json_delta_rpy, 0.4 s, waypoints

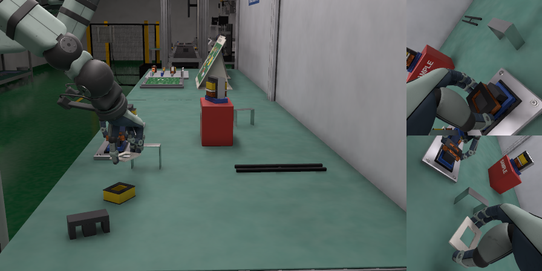R 537 -29 67, 0 0 -100, 1 100 0, 52, tips 13 8 104, 19 73 106, 5 73 105, -8 36 48. L 375 141 54, 0 -1 -100, -87 -50 0, 44, tips 12 -11 104, 20 -67 105, 5 -68 105, -8 -36 47. Base. Camera 1084 -716 342, -45 86 -26, 89 46 1

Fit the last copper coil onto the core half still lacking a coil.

{"right": {"grip": 0.46, "thumb": {"thumb_x": 0.1, "thumb_y": 6.3, "thumb_z": 0.3}, "index": {"index_x": 0.6, "index_y": -3.2, "index_z": 0.1}, "middle": {"middle_x": 0.0, "middle_y": -3.6, "middle_z": -0.5}, "ring": {"ring_x": 0.0, "ring_y": -0.4, "ring_z": 0.4}}, "left": {"position": {"x": 0.1, "y": 0.1, "z": -10.1}, "grip": 0.37, "thumb": {"thumb_x": 2.1, "thumb_y": -24.1, "thumb_z": -5.1}, "index": {"index_x": -1.0, "index_y": 12.9, "index_z": -2.0}, "middle": {"middle_x": -0.3, "middle_y": 12.0, "middle_z": -3.0}, "ring": {"ring_x": 0.0, "ring_y": 0.4, "ring_z": 0.8}}, "base": {"forward": 0.3, "left": 0.0, "turn_left": 0.0}}
